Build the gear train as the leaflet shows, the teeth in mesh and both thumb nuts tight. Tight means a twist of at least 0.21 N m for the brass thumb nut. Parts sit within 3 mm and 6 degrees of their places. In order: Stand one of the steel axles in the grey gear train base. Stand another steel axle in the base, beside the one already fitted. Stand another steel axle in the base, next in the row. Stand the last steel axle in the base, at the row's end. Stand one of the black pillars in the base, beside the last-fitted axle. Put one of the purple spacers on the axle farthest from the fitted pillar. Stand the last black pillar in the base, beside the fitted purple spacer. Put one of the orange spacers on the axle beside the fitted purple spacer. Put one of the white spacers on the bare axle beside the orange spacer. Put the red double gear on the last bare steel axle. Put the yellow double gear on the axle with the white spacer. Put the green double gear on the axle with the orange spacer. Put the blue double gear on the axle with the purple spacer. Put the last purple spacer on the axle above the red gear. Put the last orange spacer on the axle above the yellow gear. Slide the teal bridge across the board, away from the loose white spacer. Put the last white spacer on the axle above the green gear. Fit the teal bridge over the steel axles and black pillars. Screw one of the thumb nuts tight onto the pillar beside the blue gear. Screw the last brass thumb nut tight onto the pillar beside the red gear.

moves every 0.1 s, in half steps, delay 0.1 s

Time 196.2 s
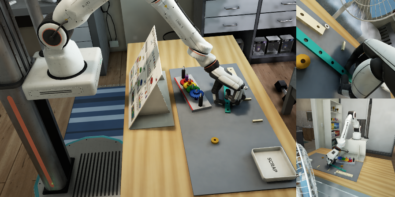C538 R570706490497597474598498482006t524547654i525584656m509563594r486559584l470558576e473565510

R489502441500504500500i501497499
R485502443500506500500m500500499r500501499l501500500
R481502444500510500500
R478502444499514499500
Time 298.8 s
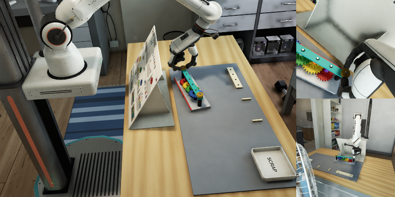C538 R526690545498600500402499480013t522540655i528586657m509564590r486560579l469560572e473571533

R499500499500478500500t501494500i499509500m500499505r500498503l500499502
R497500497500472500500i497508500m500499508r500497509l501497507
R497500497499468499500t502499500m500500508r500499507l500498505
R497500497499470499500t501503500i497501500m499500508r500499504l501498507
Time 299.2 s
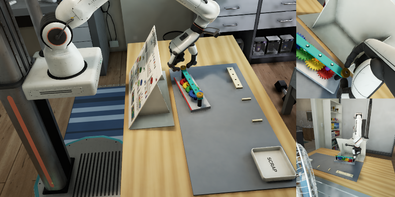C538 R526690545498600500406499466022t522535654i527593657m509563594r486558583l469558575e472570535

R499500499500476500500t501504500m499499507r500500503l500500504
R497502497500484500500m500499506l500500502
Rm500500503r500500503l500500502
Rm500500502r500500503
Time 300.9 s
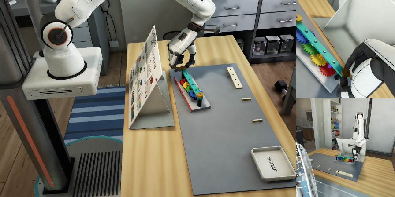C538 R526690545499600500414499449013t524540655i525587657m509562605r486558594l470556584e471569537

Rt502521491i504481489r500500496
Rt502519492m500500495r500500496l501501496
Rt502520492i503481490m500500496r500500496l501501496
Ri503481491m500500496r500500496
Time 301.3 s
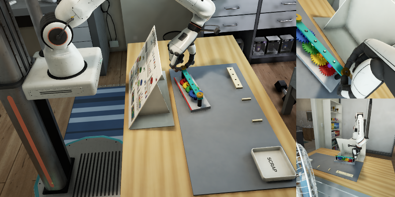C538 R526690545499600500414499449008t525544653i526586656m509562599r486557589l470556580e471569537

Rm500500496r500501496l500501497
Rm500500496r499501496l500501497
Ri503481490m500500496r499501496l500501497
R500500497500508500500m500500496r499501496l500501497
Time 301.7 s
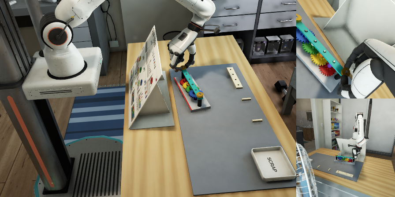C538 R526690545499600500414499449008t525544654i527586656m509562594r486558584l470558575e471569537

R499500499500518500500
R497500497501522499500m500502498r500502498l500501498
R497500497501522499500
R497500497500524500500
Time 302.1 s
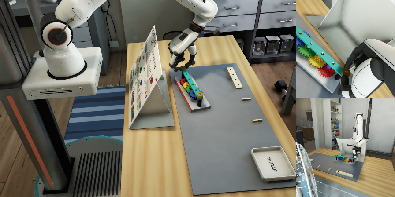C538 R526690545499600500408499460009t523544654i527585656m509563590r486559580l469559572e472570536

R499500499500524500500t505519492m500501499r500502499
R499500499501524499500
R497500500503524500500
R499500499503524500500
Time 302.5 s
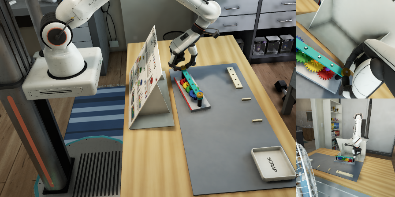C538 R526690545499600499403499477009t520544654i527585656m509564589r486561579l469559572e473571534

R499500499500522500500t508520491
R497500500500518500500
R497500500501512499500
R499500499500498500500
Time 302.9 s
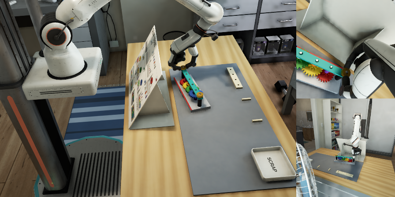C538 R526690545499600500400499490009t519545654i527585656m509564589r486561579l469559572e474572531

Rt510520491
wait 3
Rt508516493i501485493
Rt503506498i500494498
Rt500499500i501500500
Rt500499500i500501500
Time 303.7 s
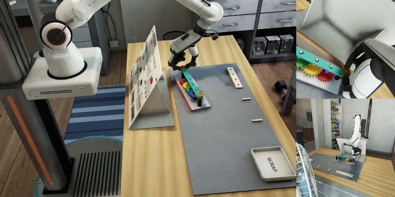C538 R526690545498600499401498488010t520543654i527586657m509564589r486561579l469559572e474572532

Rt501499500i500502500
Rt501498500
Rt501495499i500505499m500499502r500499501l500499501
Rt502489502i498511499m500499507r500498506l501498505
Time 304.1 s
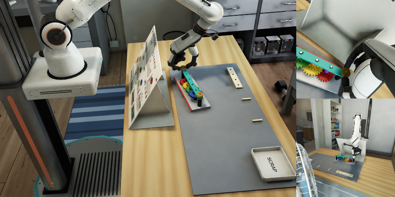C538 R526690545498600499401498488014t520541654i527588657m509564589r486561579l469559572e474572532

Rt502493500i497511499m500497511r500498505l500498504
Rt502498500i497505500m500498511r500498509l501498508
Rm500500508r499500505l500499505
Rt501502500m500501505r499500505l501500504
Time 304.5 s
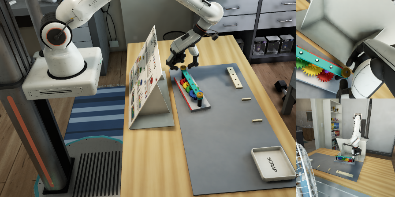C538 R526690545498600499401498489025t523534654i524599656m509561601r486558588l469556579e474572532

Rr500500503l501500502
Rl501500502
Rm500500501r500499502l500500502
R497498497r500499502l500500502
R497484497
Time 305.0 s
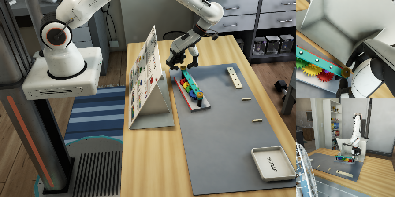C538 R526690545498600499401498489024t523535654i524598656m509562605r486558592l470556583e474572532

R500466497l501499501
R509446505500490500500
R518428513500480500500
R525418523500472500500
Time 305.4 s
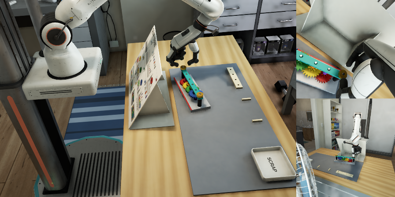C538 R527683545499600500401499486024t523535654i524598656m509562605r486557593l470555584e472569531

R531418526500468500500
R529422524499468501500
R526430522499470501500
R519458515500476500500
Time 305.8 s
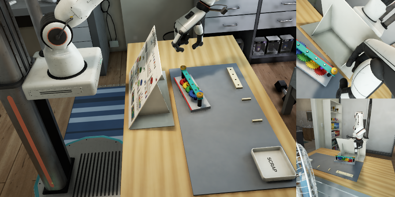C538 R534665550499600500407499464024t523535654i524598656m509562605r486557593l470555584e470567535

R512484508499484499500
hold
R500500500
R499502499500500500500
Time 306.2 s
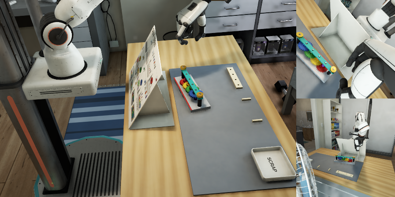C538 R537659553499600500412499452024t523535654i524598656m509562605r486557593l470555584e470568538

hold
hold
hold
hold
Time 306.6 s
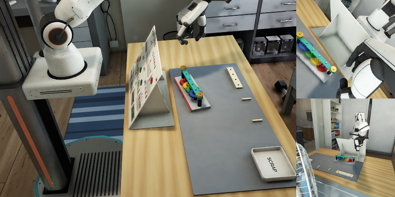C538 R537659553499600500412499452024t523535654i524598656m509562605r486557593l470555584e470568538

R497500497
hold
hold
hold
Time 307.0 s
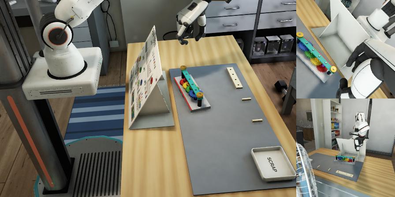C538 R537659553499600500412499452024t523535654i524598656m509562605r486557593l470555584e470568538

hold
hold
hold
hold
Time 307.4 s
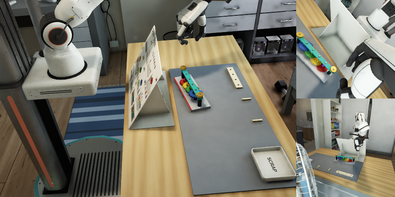C538 R537659553499600500412499452024t523535654i524598656m509562605r486557593l470555584e470568538

done
